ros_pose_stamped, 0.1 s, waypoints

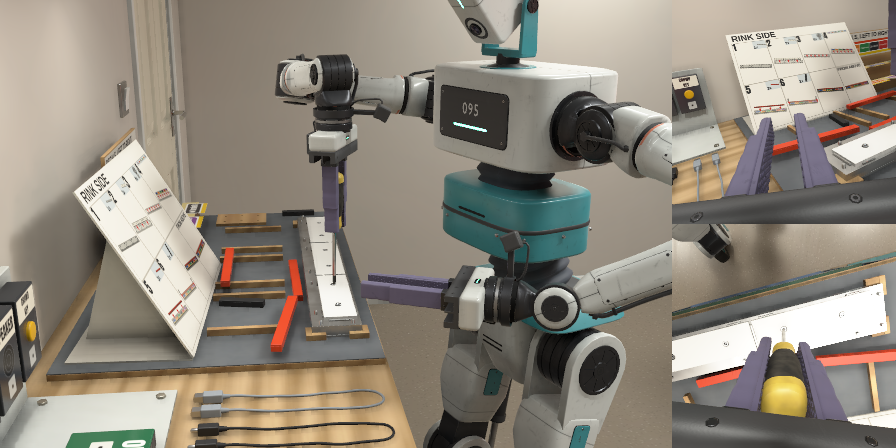R 405 -34 154, 0 1 -100, 70 72 0, 29. L 465 213 130, 69 -72 0, -72 -69 0, 24. Base. Camera 972 1128 531, -42 -86 -28, -90 44 -1
right_pose: {position: {x: 0.4052, y: -0.0335, z: 0.1545}, orientation: {x: -0.376, y: -0.927, z: -0.002, w: 0.002}}
right_gripper: {position: 0.0287}
left_pose: {position: {x: 0.4655, y: 0.2127, z: 0.1299}, orientation: {x: 0.652, y: -0.277, z: 0.650, w: 0.276}}
left_gripper: {position: 0.0239}
base: {forward: 0.0000, left: 0.0000, turn_left: 0.000}

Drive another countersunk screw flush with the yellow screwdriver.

right_pose: {position: {x: 0.4042, y: -0.0368, z: 0.1553}, orientation: {x: 0.005, y: -1.000, z: 0.000, w: 0.000}}
right_gripper: {position: 0.0187}
left_pose: {position: {x: 0.4655, y: 0.2126, z: 0.1296}, orientation: {x: 0.652, y: -0.278, z: 0.650, w: 0.275}}
base: {forward: 0.0000, left: 0.0001, turn_left: 0.000}
